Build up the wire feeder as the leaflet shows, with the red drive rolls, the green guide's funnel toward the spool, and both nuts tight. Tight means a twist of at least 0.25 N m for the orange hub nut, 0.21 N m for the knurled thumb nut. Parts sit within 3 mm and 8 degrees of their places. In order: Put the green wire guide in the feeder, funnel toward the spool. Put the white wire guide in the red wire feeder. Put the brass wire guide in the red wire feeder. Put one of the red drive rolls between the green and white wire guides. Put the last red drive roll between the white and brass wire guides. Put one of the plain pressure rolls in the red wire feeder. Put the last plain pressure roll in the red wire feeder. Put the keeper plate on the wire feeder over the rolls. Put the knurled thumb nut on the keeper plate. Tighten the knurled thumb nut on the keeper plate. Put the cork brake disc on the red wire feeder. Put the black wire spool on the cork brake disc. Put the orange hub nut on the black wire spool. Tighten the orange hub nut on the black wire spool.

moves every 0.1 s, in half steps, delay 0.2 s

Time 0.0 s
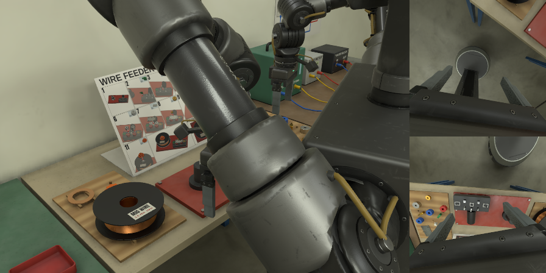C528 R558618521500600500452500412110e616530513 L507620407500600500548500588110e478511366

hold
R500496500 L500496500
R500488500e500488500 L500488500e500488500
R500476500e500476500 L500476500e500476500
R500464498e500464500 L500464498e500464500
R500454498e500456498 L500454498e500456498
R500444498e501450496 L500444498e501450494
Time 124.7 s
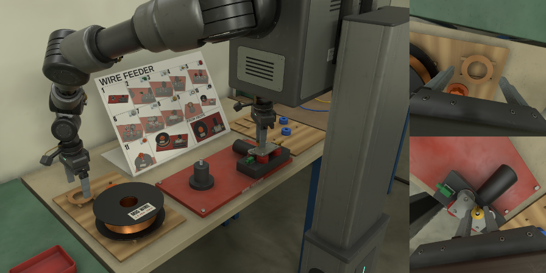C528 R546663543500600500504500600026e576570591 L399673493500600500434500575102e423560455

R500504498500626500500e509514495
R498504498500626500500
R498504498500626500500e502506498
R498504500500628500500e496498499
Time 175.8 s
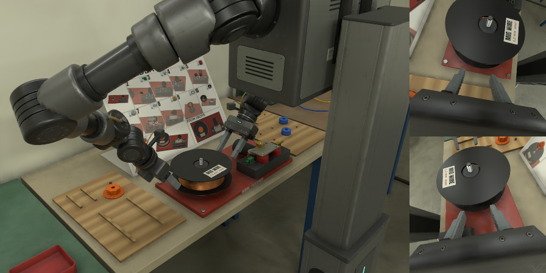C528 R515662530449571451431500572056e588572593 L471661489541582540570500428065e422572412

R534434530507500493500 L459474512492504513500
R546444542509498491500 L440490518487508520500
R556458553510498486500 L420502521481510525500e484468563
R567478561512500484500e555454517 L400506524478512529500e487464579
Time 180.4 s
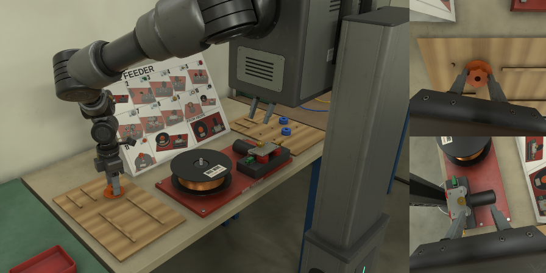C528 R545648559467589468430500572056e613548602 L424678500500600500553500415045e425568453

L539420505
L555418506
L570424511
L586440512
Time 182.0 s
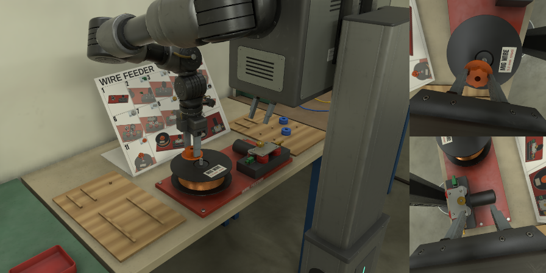C528 R545648559467589468430500572056e613548602 L490651510500600500555500416045e442558485

L508516503
L502512502
hold
hold
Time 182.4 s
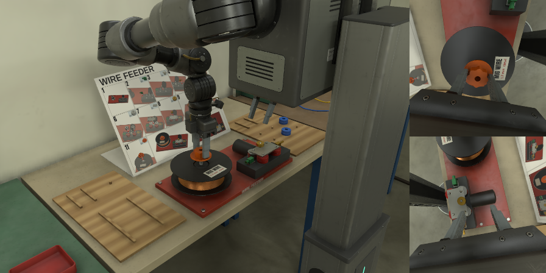C528 R545648559467589468430500572056e613548602 L494654510500600500555500416045e445560486

hold
hold
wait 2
L500504498500488500500
L500510498500474500500
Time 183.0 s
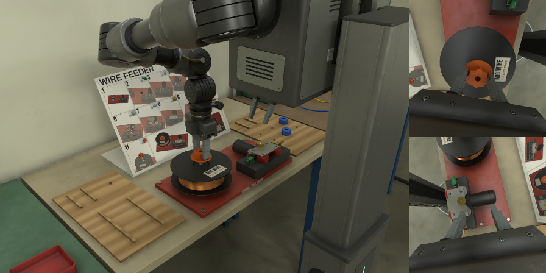C528 R545648559467589468430500572056e613548602 L494654511500600500555500416045e445561486

L500510500500458500500e504510497
L498506502500446500500e503494506
L498504500500440500500
L497504496500440500500e497502496
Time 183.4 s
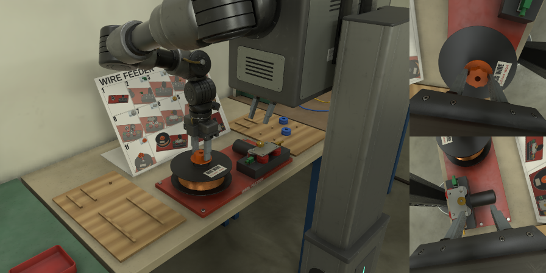C528 R545648559467589468430500572056e613548602 L494656510500600500579500438045e445562486

L499502496500440500500
L503502495500440500500
R500500498 L504502499500438500500e503496506
L502502502500438500500
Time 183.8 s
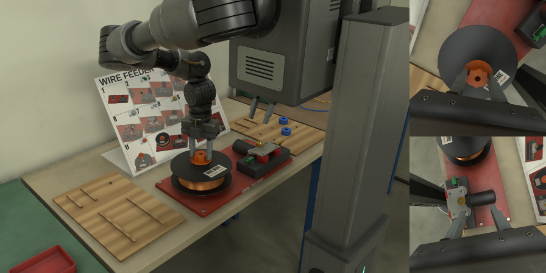C528 R545648559467589468430500572056e613548602 L494656510500600500596500471045e445563485

L500502502498438500500e502500502
L498502502500442500500
L498504500500452498500
L500504498502464498500
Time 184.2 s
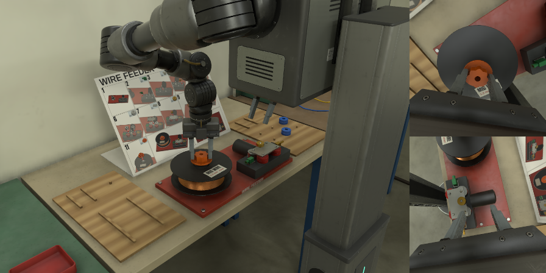C528 R545648559467589468430500572056e613548602 L494657511500600500599500515045e445563485

L500504498500480500500
hold
hold
hold
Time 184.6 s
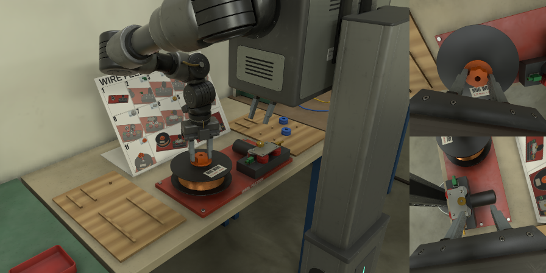C528 R545648559467589468430500572056e613548602 L494658510500600500595500531045e445565484

hold
hold
L500504500
L500506500
L500508500
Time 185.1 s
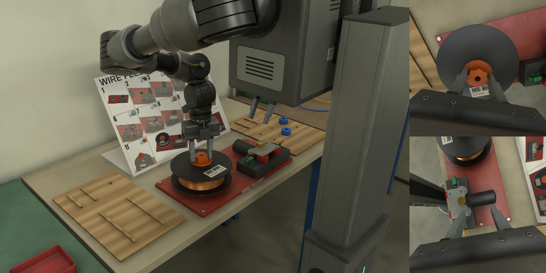C528 R545648559467589468430500572056e613548602 L494658510500600500595500531045e445565484

L500506500500508500500
L500506500500548500500e501490508
L502506500500594500500
L502506500500618500500e504476518
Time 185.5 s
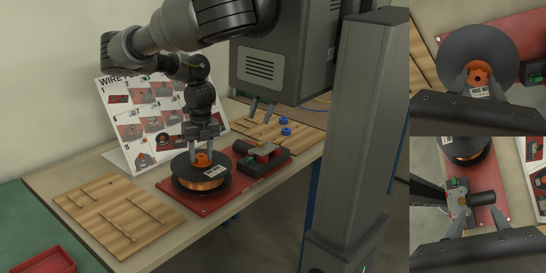C528 R545648559467589468430500572056e613548602 L494658510500600500598500519045e445565484

L502506498500624500500
L502506498500626500500e507472519
L502506498500626498500
L502506498500626498500e509468521
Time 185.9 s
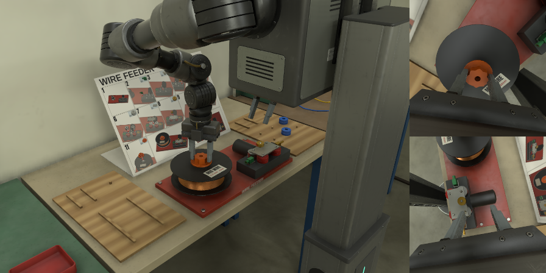C528 R545648559467589468430500572056e613548602 L494658510500600500586500448045e446559488

L502506498500624500500
L500506498500622500500
L500506498500624500500e505494505
L500506498500624500500
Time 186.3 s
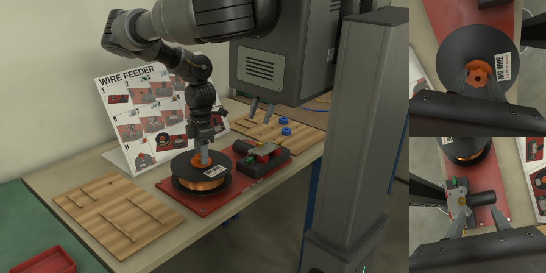C528 R545648559467589468430500572056e613548602 L494658510500600500504500400045e448553492

L500506498500624500500e500506498
L500506498500624500500e499510496
L500506498500624500500e499510496
L500506498500626500500e502504500
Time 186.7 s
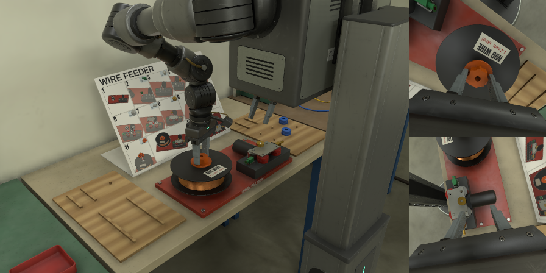C528 R545648559467589468430500572056e613548602 L494659510500600500434500425045e448552492

L500506498500626500500e502504500
L500506498500626500500e502500502
L500506498500624500500e502502502
L500506498500624500500e500506498
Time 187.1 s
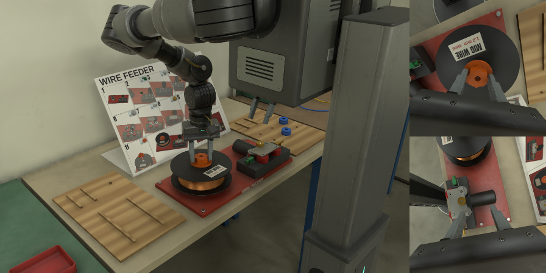C528 R545648559467589468430500572056e613548602 L494659510500600500401500514045e448552492

L500506498500624500500e502506500
L500506498500622500500e502508498
L500506498500624500500e502504500
L500506500500626500500e497506496
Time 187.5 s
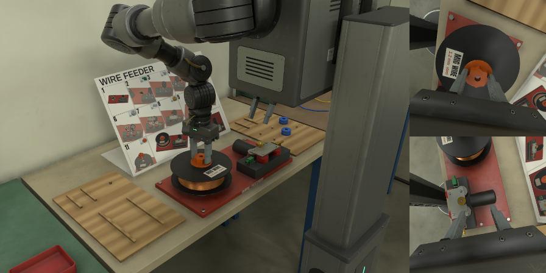C528 R545648559467589468430500572056e613548602 L494659510500600500447500585045e448552492

L500506500500626500500
L500506500500624500500
L500506500500618500500
L500506498500574500500
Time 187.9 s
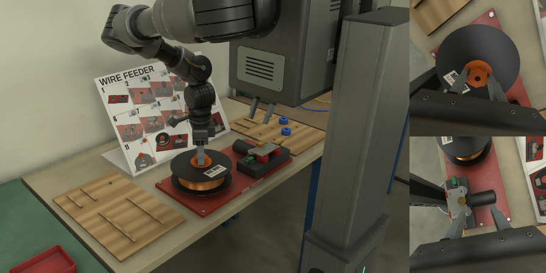C528 R545648559467589468430500572056e613548602 L494659510500600500521500598045e449550494

L500506498500530500500
hold
hold
L500506498500502500514
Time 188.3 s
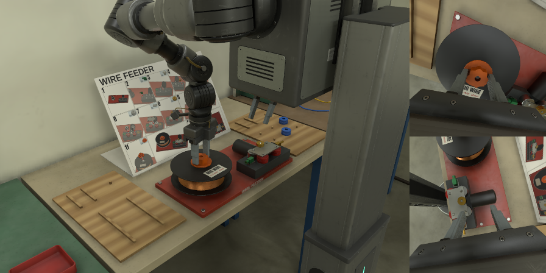C528 R545648559467589468430500572056e613548602 L494659510500600500561500579045e450548495

L500506498500494500510
L500504498500454500500
L500500500500408500500
L500496500500384500500
